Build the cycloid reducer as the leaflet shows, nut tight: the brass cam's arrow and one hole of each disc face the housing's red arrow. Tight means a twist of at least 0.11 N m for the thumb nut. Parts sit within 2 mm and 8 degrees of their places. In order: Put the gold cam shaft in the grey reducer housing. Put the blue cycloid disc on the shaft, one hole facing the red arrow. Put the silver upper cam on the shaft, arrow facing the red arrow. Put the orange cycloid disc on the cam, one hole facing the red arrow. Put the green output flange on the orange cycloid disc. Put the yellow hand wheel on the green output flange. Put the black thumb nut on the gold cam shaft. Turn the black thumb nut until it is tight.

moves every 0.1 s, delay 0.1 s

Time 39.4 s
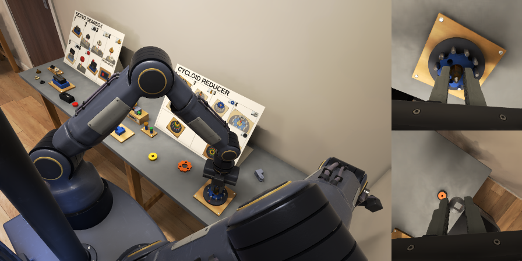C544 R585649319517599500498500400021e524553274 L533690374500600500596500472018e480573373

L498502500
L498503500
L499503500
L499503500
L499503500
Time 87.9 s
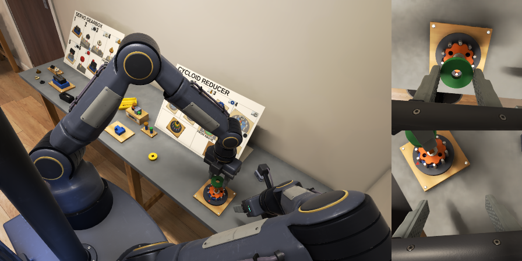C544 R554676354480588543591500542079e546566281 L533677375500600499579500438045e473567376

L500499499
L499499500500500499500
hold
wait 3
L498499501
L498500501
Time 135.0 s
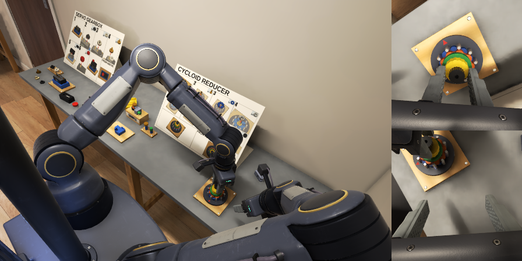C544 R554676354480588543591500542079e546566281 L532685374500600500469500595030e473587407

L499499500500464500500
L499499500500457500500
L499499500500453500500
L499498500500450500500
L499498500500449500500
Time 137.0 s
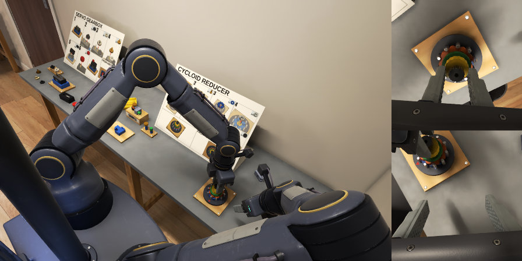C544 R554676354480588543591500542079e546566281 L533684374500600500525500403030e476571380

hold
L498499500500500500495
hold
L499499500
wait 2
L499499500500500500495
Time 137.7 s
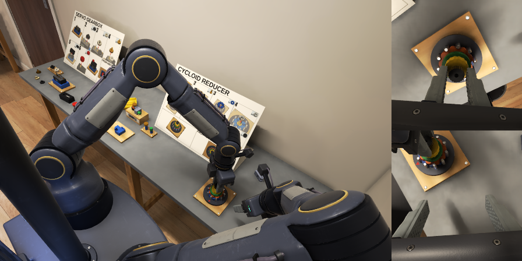C544 R554676354480588543591500542079e546566281 L533684374500600500525500403026e476571379

hold
L499499500500500500495
hold
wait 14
L499499500500504499500
L499499500500510499500
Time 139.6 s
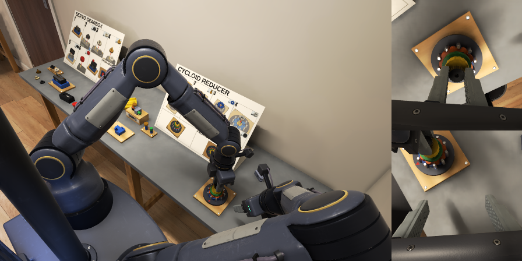C544 R554676354480588543591500542079e546566281 L533684374500600500525500403021e476571380

L499499500500514500500
L499499500500515500500
L499499500500515500500
L499499500500516500500
L498499500500515500500
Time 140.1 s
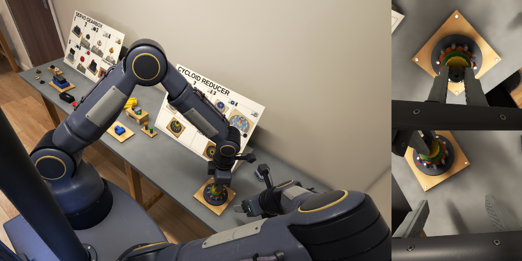C544 R554676354480588543591500542079e546566281 L532684374500600500498500400021e476572382

L498499500500515499500
L498499500500515500500
L498499500500516500500
L498499500500516500500
L499499500500515500500
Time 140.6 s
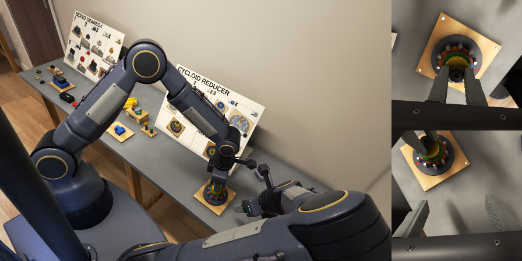C544 R554676354480588543591501542079e546566281 L532684374500600500469500405021e475573385

L499499500500515500500
L499499500500515500500
L498499500500515500500
L498499500500516500500
L498499500500515500500
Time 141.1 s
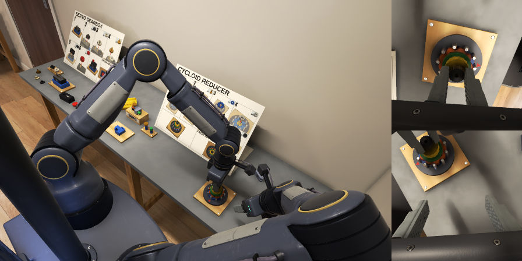C544 R554676354480588543591500542079e546566281 L532684374500600499444499417021e475574388

L498499500500515500500
L499499500501512499500
hold
L499499500500501500500
hold
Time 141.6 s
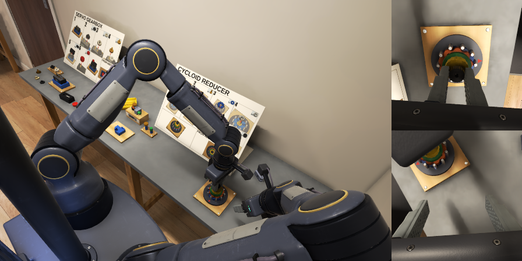C544 R554676354480588543591500542079e546566281 L532684374500600500429500430021e475575390

hold
L498499500500508500500
L498499500500523500500
L498499500500533500500
L498499500500536500500
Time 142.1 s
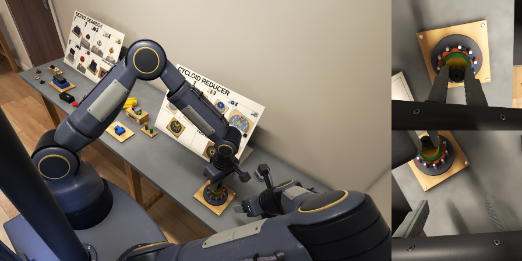C544 R554676354480588543591501542079e546566281 L532684374500600500415500447021e474575392

L498499500500536500500
L499499500500536500500
L499499500500536500500
L499499500500536500500
L499499500500536500500
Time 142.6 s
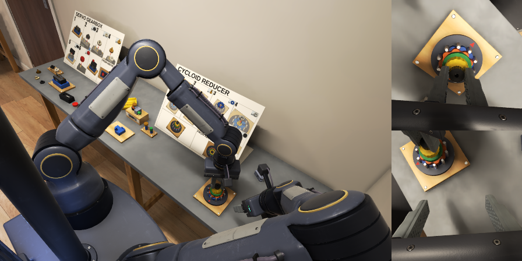C544 R554676354480588543591500542079e546566281 L532684374500600500401500512021e474579398

L499499500500536500500
L499499500500536500500
L499500500500536500500
L499500500500536500500
L499499500500535500500
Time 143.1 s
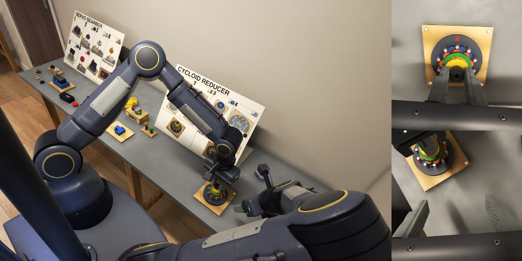C544 R554676354480588543591500542079e546566281 L532684374500600500430499572021e473583403

L498499500500536500500
L498499500500536500500
L498499500500536500500
L498499500500536500500
L498499500500528500500
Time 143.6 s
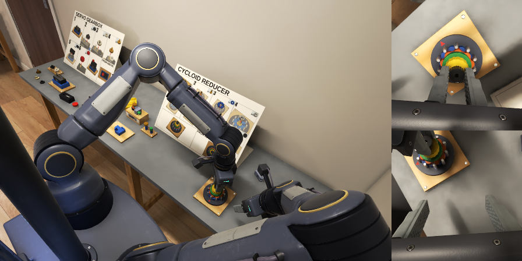C544 R554676354480588543591501542079e546566281 L532684374500600501491500600021e473587407

L498499500500514500500
hold
hold
L499499500500500500514
L499499500500500500512
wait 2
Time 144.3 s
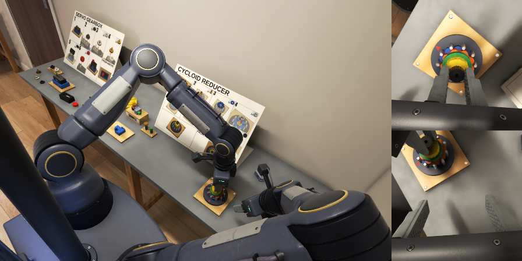C544 R554676354480588543591500542079e546566281 L532684374500600500511500599021e472589409

hold
hold
hold
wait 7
L498500500500493500500
L498500500500481500500
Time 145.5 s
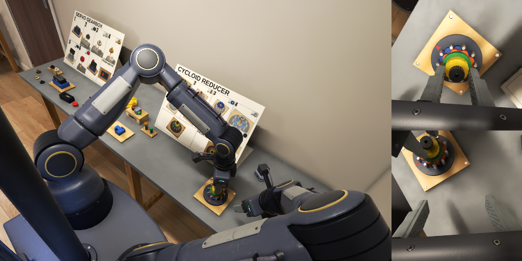C544 R554676354480588543591500542079e546566281 L532684374500600500509500600033e472589409

L499499500500472500500
L499498500500469500500
L499499500500469499500
L499499499500469499500
L499499500500470500500
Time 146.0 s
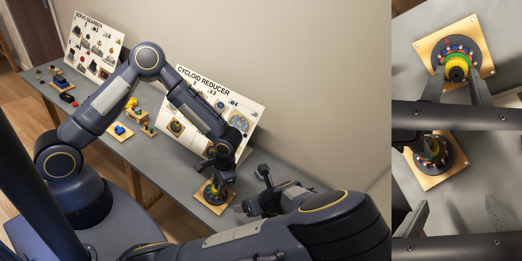C544 R554676354480588543591500542079e546566281 L532684374500600500458500591033e473585406

L499499500500469500500
L499499500500470500500
L498499500500470500500
L499500500500469500500
L499500500500469500500
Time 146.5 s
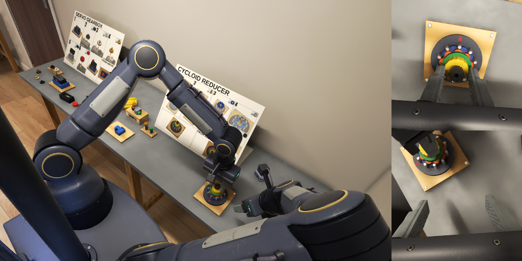C544 R554676354480588543591500542079e546566281 L532684374500600500415500553033e473582401

L499499500500470500500
L498499500500469500500
L498499500500469500500
L499499500500469500500
L499499500500469500500
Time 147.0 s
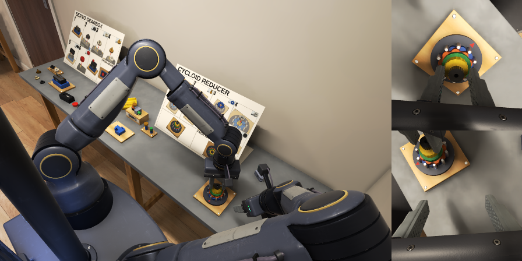C544 R554676354480588543591500542079e546566281 L532684374500600500400500497033e474578397

L499499500500469500500
L498499500500470500500
L499499500500470500500
L499500500500469500500
L499499500500470500500
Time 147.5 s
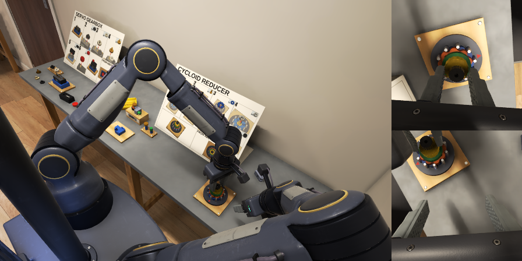C544 R554676354480588543591500542079e546566281 L532684374499600500418499443033e475575391

L499499500500469500500
L499499500500469500500
L498499500500469500500
L498499500500469500500
L499500500500469500500
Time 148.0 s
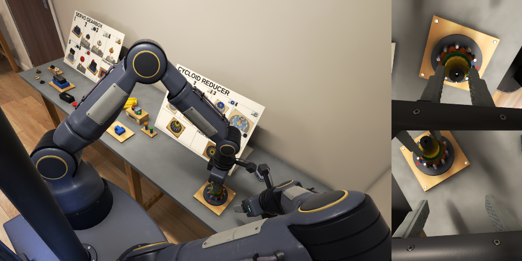C544 R554676354480588543591500542079e546566281 L532684374499600500463499407033e475573386

L499500500500477499500
L499499500500489499500
L498499500
hold
hold
hold
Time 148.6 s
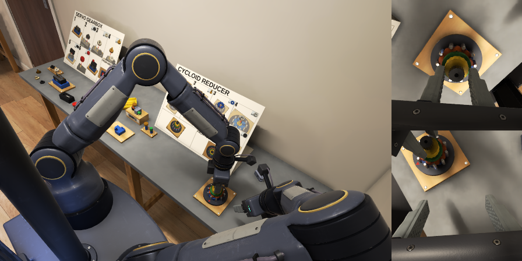C544 R554676354480588543591500542079e546566281 L532684374500600499490499401033e476572382

hold
hold
L499499500500500500495
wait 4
L499500500500500500495
hold
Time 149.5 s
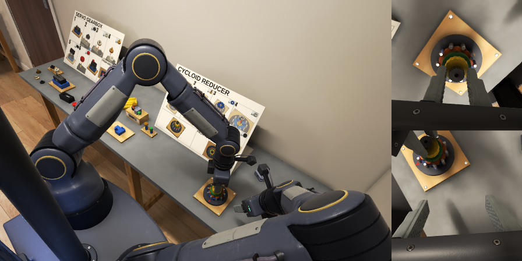C544 R554676354480588543591500542079e546566281 L532684374500600499490499401028e476572382

L498499500500500500495
L498499500
hold
hold
L498499500500500500495
hold
hold
L499499500
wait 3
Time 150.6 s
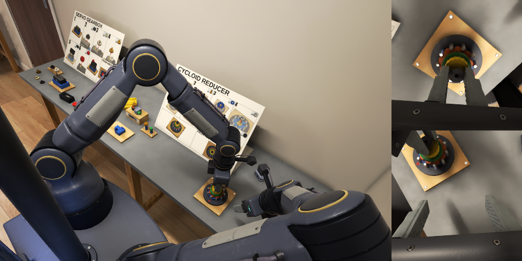C544 R554676354480588543591500542079e546566281 L533684374500600499490499401021e476572382

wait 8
L499499500500509500500
L499499500500525500500
L499499500500536500500
L499499500500539500500
L499499500500539500500
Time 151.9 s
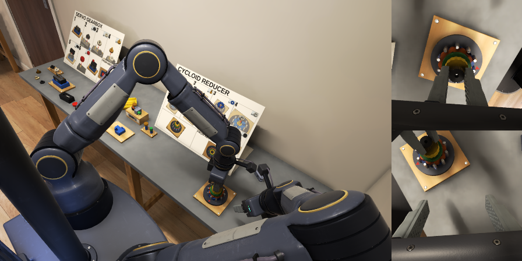C544 R554676354480588543591500542079e546566281 L532684374499600500453499412021e475573385

L499499500500540499500
L499499500500539499500
L499499500500540500500
L499499500500540500500
L499499500500540499500
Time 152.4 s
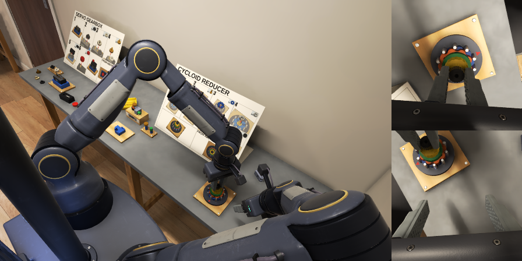C544 R554676354480588543591500542079e546566281 L532684374499600500405499467021e475576393

L499499500500540499500
L499499500500540500500
L499499500500540500500
L499499500500540499500
L499499500500540499500
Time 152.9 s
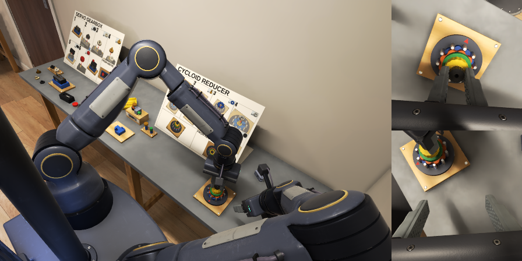C544 R554676354480588543591500542079e546566281 L532684374500600501409499541021e474580399

L499499500500540500500
L499499500500539500500
L499499500500540500500
L499499500500540500500
L498499500500540500500
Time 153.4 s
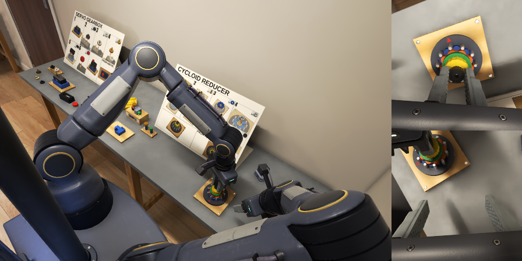C544 R554676354480588543591500542079e546566281 L532684374500600501460499592021e473585405

L498499500500540500500
L498499500500531500500
L498499500500515500500
hold
hold
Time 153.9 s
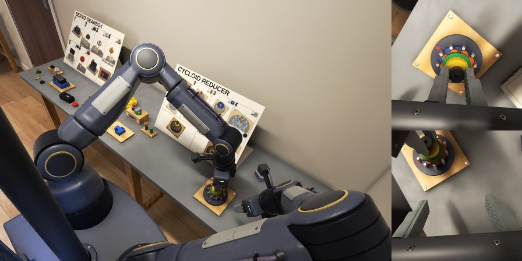C544 R554676354480588543591500542079e546566281 L532684374501600501511499599021e472588408

L499499500500500500515
L499499500500500500512
hold
hold
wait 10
L498500500500493500500
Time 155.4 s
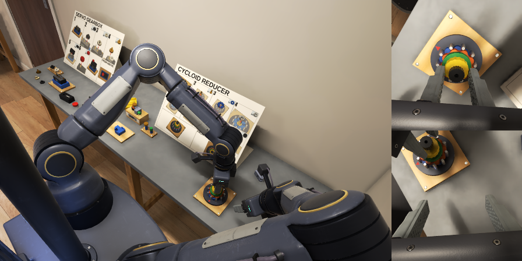C544 R554676354480588543591500542079e546566281 L532684374500600501510499599033e472588408

L498500500500481500500
L499499500500472500500
L499499500500470499500
L499499500500469499500
L499499500500469500500
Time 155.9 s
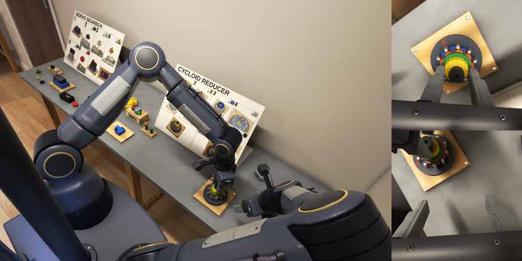C544 R554676354480588543591500542079e546566281 L532685374501600501469499595033e473586406

L499499500500469500500
L499499500500470500500
L499499500500470500500
L499499500500469500500
L498499499500469500500
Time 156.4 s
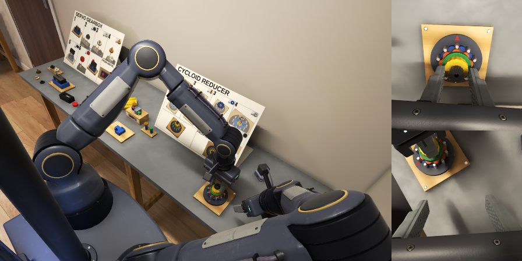C544 R554676354480588543591500542079e546566281 L532684374500600501422499562033e473582401

L498500500500469500500
L499500500500470500500
L499499500500470500500
L499499500500469500500
L498499500500469500500
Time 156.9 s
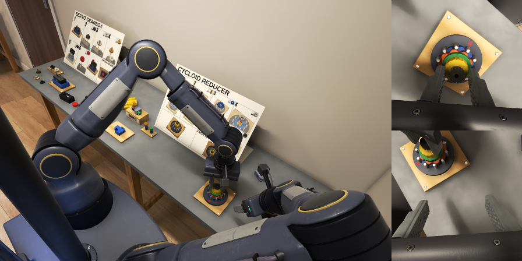C544 R554676354480588543591500542079e546566281 L532684374499600501401499515033e474579397

L499499500500469500500
L499499500500470500500
L499499500500469500500
L498500500500470500500
L498499500500470500500
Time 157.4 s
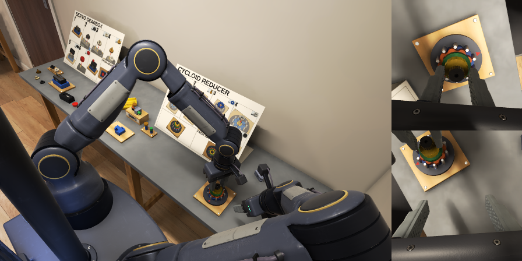C544 R554676354480588543591500542079e546566281 L532684374499600500412499453033e475576392

L498499500500469500500
L499499500500469500500
L499500500500470500500
L500499500500470499500
L499499500500469500500
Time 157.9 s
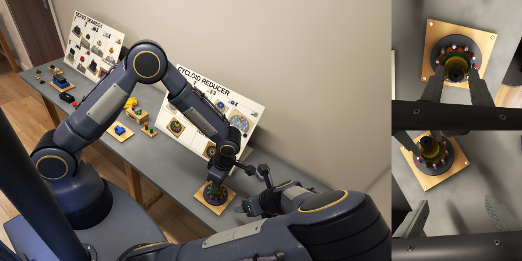C544 R554676354480588543591500542079e546566281 L532684374499600499447499415033e475573386

L499499500500470500500
L499500500500477500500
L498500500500489500500
hold
hold
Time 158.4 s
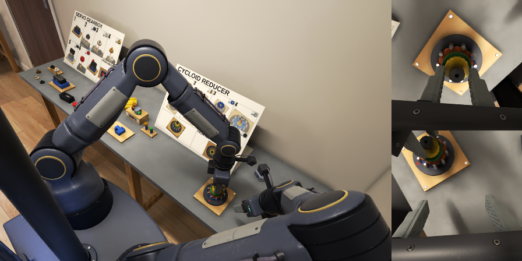C544 R554676354480588543591500542079e546566281 L532685374499600499490499401033e476572382

hold
hold
L499499500
hold
hold
L499499500500500500495
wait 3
L499499500500500500505
L499499500500500500505
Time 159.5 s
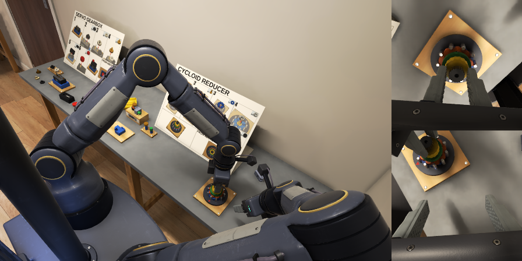C544 R554676354480588543591500542079e546566281 L532684374499600499489499401028e476572381

L498500499500500499505
L498500500500500499505
hold
L498499500500500500505
hold
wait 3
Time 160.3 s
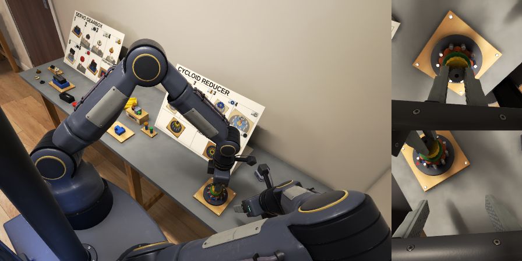C544 R554676354480588543591501542079e546566281 L533684374500600499489499401021e476571381

L499499500
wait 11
L499499500500509500500
L499499499500525500500
L499499499500536500500
L498499500500539500500
L498499500500539500500
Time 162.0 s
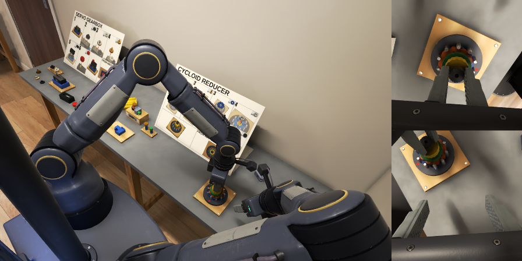C544 R554676354480588543591500542079e546566281 L532684374499600500458499409021e476573385

L498499500500539500500
L498499500500539500500
L499499500500540500500
L499499500500540500500
L499499500500540500500
